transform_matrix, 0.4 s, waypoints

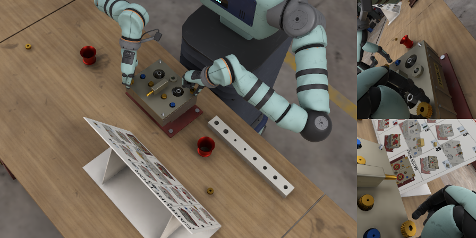R 461 -99 923, 0 0 -100, 89 46 0, 20, tips 12 16 104, 13 62 105, 5 36 62. L 354 68 924, 0 0 -100, -29 96 0, 4, tips 5 -26 104, 21 -47 106, 5 -38 57. Base. Camera 1057 512 2143, -42 -29 -86, -65 76 6
right matrix: -0.462 0.887 0.001 0.461 0.887 0.462 -0.001 -0.099 -0.001 0.001 -1.000 0.923; gripper: 0.020; thumb: 0.012 0.016 0.104; index: 0.013 0.062 0.105; middle: 0.005 0.036 0.062
left matrix: -0.956 -0.294 0.001 0.354 -0.294 0.956 0.002 0.068 -0.002 0.002 -1.000 0.924; gripper: 0.004; thumb: 0.005 -0.026 0.104; index: 0.021 -0.047 0.106; middle: 0.005 -0.038 0.057
base: 0.000 0.000 0.000

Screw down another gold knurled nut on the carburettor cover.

right gripper: 0.021; thumb: 0.013 0.016 0.104; middle: 0.005 0.037 0.062
left matrix: -0.956 -0.294 0.001 0.354 -0.294 0.956 0.003 0.068 -0.002 0.002 -1.000 0.924; gripper: 0.005; thumb: -0.001 -0.024 0.105; index: 0.026 -0.049 0.106; middle: 0.005 -0.038 0.058
